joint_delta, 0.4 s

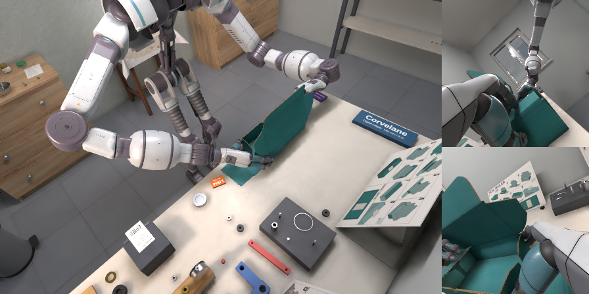R joints 74 64 -96 111 105 9 30, 607 -129 37, 3 89 -46, 100 -3 1, 119, tips 22 -18 148, 29 140 145, 6 134 152. L joints 37 25 -9 91 105 -85 -82, 631 122 76, 8 -68 -72, 12 73 -68, 55, tips 22 -20 153, 30 -95 155, 5 -96 155. Torso joints 511. Base. Camera 1032 -675 907, -49 41 -77, 73 67 -10

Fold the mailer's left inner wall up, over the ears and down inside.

R499499503499494493507494t499508503i500491504m500489503 L500500499500499501500498t500498501i500501500m500500500 B500500500
